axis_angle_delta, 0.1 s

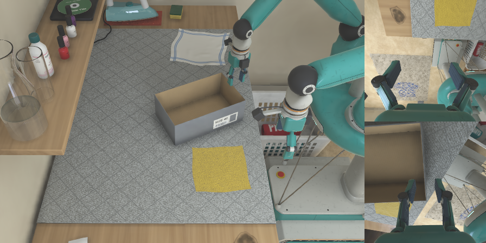R 519 -62 157, 0 0 -100, -90 -43 0, 40. L 447 398 324, 0 0 -100, 0 -100 0, 96. Camera 738 1081 1151, 0 -68 -74, -100 0 1

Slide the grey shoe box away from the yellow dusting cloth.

right position: 0.0 0.0 -0.1
